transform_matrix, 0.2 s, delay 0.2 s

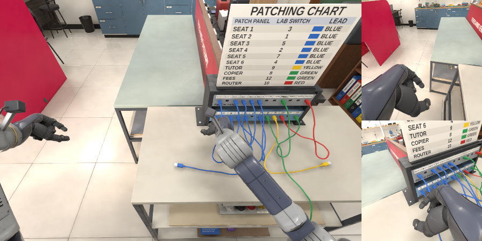R 536 -100 995, 49 48 -73, 71 -70 1, 15, tips 15 26 124, 16 68 126, 7 44 75, -10 40 66, -22 39 59. L 457 370 1063, 28 -45 -85, -85 -53 0, 15, tips 15 -26 124, 15 -68 126, 6 -43 74, -10 -40 66, -21 -39 60. Base. Head 0 47. Camera 113 1 1492, 68 0 -73, 0 -100 0
right matrix: 0.505 0.711 0.489 0.536 0.521 -0.703 0.484 -0.100 0.688 0.010 -0.726 0.995; gripper: 0.015; thumb: 0.015 0.026 0.124; index: 0.016 0.068 0.126; middle: 0.007 0.044 0.075; ring: -0.010 0.040 0.066; little: -0.022 0.039 0.059
left matrix: 0.453 -0.846 0.282 0.457 -0.716 -0.534 -0.450 0.370 0.532 0.002 -0.847 1.063; gripper: 0.015; thumb: 0.015 -0.026 0.124; index: 0.015 -0.068 0.126; middle: 0.006 -0.043 0.074; ring: -0.010 -0.040 0.066; little: -0.021 -0.039 0.060
base: 0.000 0.000 0.000
head: -0.001 0.820

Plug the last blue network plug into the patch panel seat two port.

right matrix: 0.317 0.892 0.323 0.497 0.641 -0.452 0.620 -0.074 0.699 0.010 -0.715 0.953; index: 0.015 0.068 0.126; ring: -0.010 0.041 0.066; little: -0.021 0.039 0.059
left matrix: 0.453 -0.845 0.283 0.457 -0.716 -0.534 -0.450 0.370 0.531 0.002 -0.847 1.063; thumb: 0.015 -0.025 0.124; middle: 0.006 -0.043 0.075
head: -0.004 0.819
